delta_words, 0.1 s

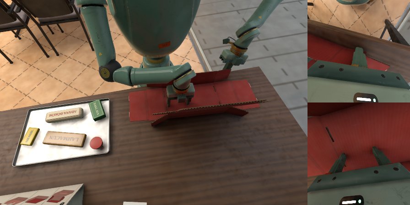R 84 667 381, 0 100 -1, 99 0 10, 81. L 327 654 538, -22 94 -25, 96 25 9, 0. Base. Camera 1482, -4 86 50, 100 5 0

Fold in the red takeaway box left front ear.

R left 1 down 9 away 2 tipaway 0 close 1 L right 5 near 17 tipaway 1 B500500500
